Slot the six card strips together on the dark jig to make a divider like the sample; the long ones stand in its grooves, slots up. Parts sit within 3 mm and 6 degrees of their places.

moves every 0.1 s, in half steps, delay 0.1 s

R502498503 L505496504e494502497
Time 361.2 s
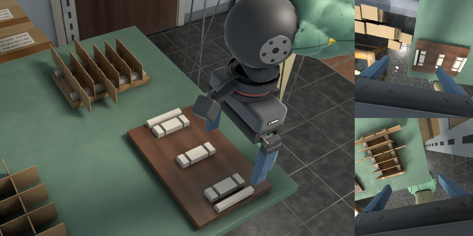C544 R453618500500600501448500585110e410608609 L527618352500600499450501587110e647552393

R501498506 L503498510500502500500e491506496
R502496512e489484504 L501498513500506500496
R507496524e478468514 L497502523500514500500
R511496533e473458522 L490506531498520501495
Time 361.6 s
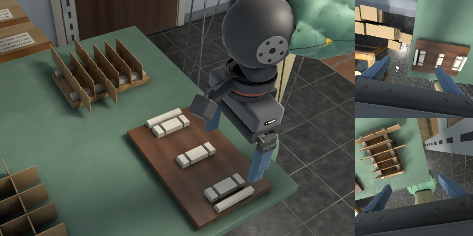C544 R453618501500600501448499585110e409607610 L526619354501600500453500588106e647552392

R515498540e473456526 L485510538498524501500
R518498545e473452529 L482512542500528500496
R519498547e474452531 L479512544500532500500
R518496549e477452533 L477514545501532502496
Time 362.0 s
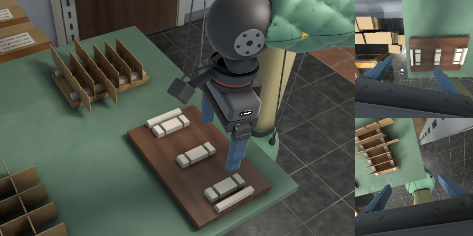C544 R457618510500600500448500585110e403597617 L521622362500600499472501596097e645552391

R518498549e479452532 L479514544501532502500
R518498549e479450532 L477516545500532500496
R517498550e486464533 L477514545500532500500
R518496552e496482534 L478512547500532500495
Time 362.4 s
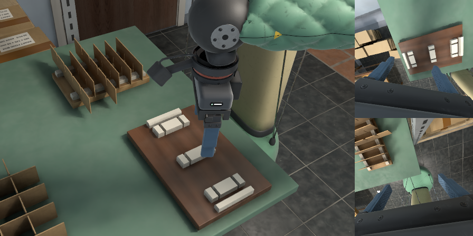C544 R461618522500600500448500585110e397584628 L515626373500600500500500600089e641565392

R518496549 L478512547500532500500
R519496547 L476512543500530500497
R518498545 L477516540500530500500
R515498540 L481512536498528501500
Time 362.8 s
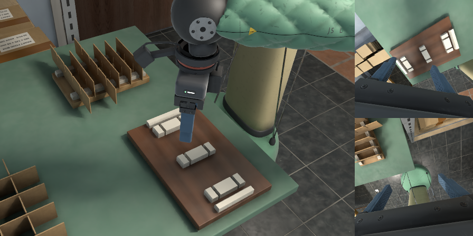C544 R465618531500600500448500585110e398583634 L510629381500600500521500598081e637571392

R511498533 L487508530500520500500
R508500523 L491504521500512500500
R504500511 L495502512501506502500
R503498505
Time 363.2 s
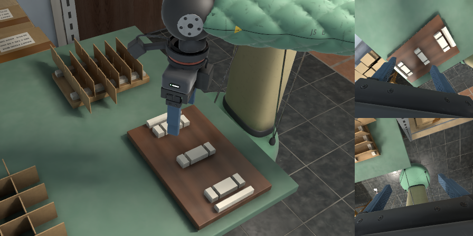C544 R467618536500600501448500585110e399583639 L507632386500600499534501594081e634576393

hold
hold
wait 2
L502494503
R501496506 L503492505
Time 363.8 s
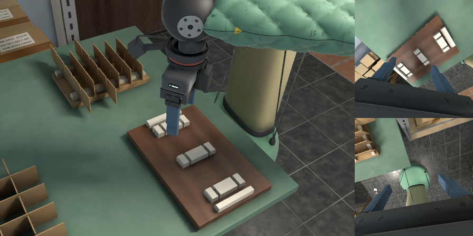C544 R467618536500600501448500585110e399583640 L507632386499600500534500594081e634576393

hold
L503496505
hold
hold
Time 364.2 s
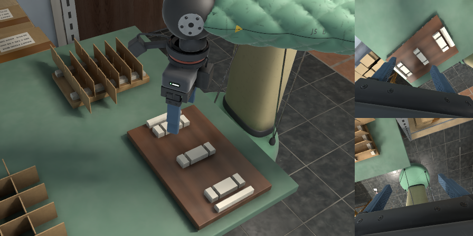C544 R467618537500600501448500585110e399583640 L508631387499600500534500594081e635576393

L496498509500502500497
L489500518500504500494
L480502530497508499500
L471506542497510499495
